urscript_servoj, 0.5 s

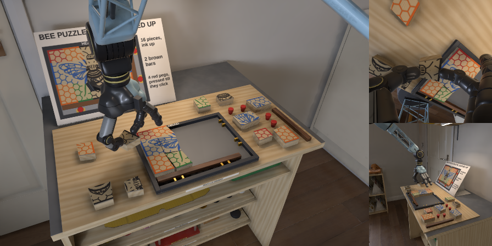R joints -29 53 -32 92 34 45 59, 788 91 89, 1 -2 -100, 26 -97 3, 35, tips 0 -31 158, 30 106 171, 0 27 160, -30 102 173. Torso joints 505. Camera 263 371 591, 58 -54 -62, -68 -74 1
servoj([-0.5051, 0.9165, -0.5533, 1.5987, 0.5869, 0.7901, 1.0216])
rq_move(196)
set_thumb([0.000, -0.031, 0.158])
set_index([0.030, 0.106, 0.171])
set_middle([0.000, 0.027, 0.160])
set_ring([-0.030, 0.102, 0.173])
set_torso([0.505])

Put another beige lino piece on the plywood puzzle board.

servoj([-0.6914, 1.0308, -0.6672, 1.4965, 0.7123, 0.8859, 1.6779])
rq_move(221)
set_thumb([0.000, -0.016, 0.151])
set_index([0.030, 0.096, 0.175])
set_middle([0.000, 0.003, 0.148])
set_ring([-0.030, 0.097, 0.175])
